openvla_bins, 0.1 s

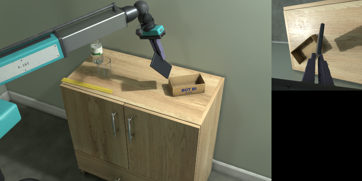R 127 -165 1697, 38 77 51, -73 -9 68, 8. Camera 1943, -4 -78 -63

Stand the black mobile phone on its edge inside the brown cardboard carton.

134 127 129 135 138 125 1
